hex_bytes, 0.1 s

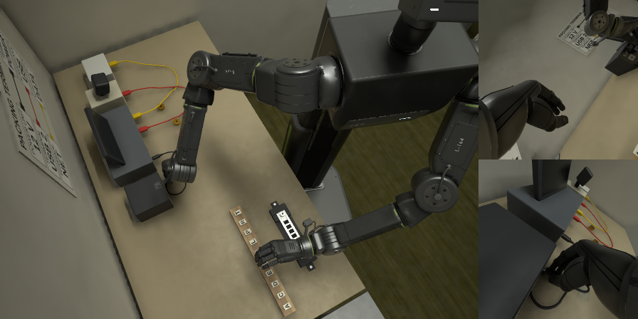R -228 1152 461, -10 98 -18, -45 12 89, 6, tips 12 29 104, 20 47 106, 5 48 105, -9 36 47, -18 35 42. L 70 1053 182, -70 66 -29, 69 73 -1, 9, tips 13 -28 105, 18 -50 106, 3 -50 106, -10 -51 102, -23 -52 92. Base. Camera 1198, 1 91 42, 100 -1 0

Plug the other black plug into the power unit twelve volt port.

7FF7F8800800800800FFF800800800800800800800800800800800800800800800800800800800800800E34800800800800800800800800800800800800800800800800800800
